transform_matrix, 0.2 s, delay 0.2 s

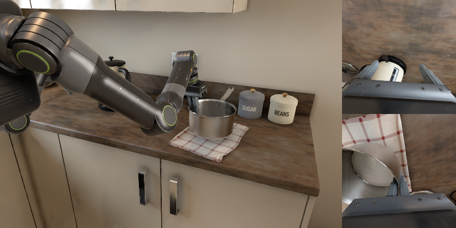R 608 -410 89, 17 -15 -97, 29 95 -10, 6. L 536 108 117, 43 -20 -88, 9 98 -18, 110. Camera -306 -691 500, 84 35 -41, 39 -92 0
right matrix: -0.943 0.286 0.168 0.608 0.262 0.953 -0.152 -0.410 -0.203 -0.099 -0.974 0.089; gripper: 0.006
left matrix: -0.898 0.089 0.430 0.536 0.000 0.980 -0.201 0.108 -0.439 -0.180 -0.880 0.117; gripper: 0.110

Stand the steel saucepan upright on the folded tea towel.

right matrix: -0.940 0.295 0.172 0.609 0.267 0.949 -0.168 -0.410 -0.213 -0.112 -0.971 0.078; gripper: 0.001
left matrix: -0.898 0.089 0.431 0.536 0.001 0.980 -0.201 0.108 -0.440 -0.180 -0.880 0.118
